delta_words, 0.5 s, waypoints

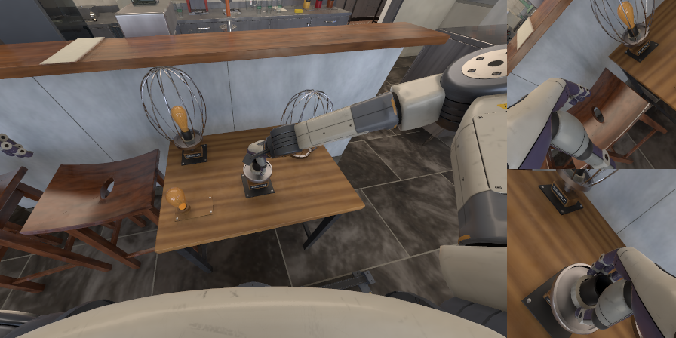R 14 483 402, 0 100 0, -53 0 85, 51, tips 14 15 125, 21 80 126, 4 81 126, -12 73 121, -28 75 109. L -501 263 200, 0 100 0, 2 0 -100, 96, tips 15 12 123, 21 -106 124, 4 -106 125, -13 -107 122, -28 -104 102. Base. Head -1 51. Camera 600, 0 78 63, 100 0 0

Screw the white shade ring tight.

R down 2 away 3 cw 56 close 17t503523495i499485498m500490497r500500500l500500500 L right 0 B500500500
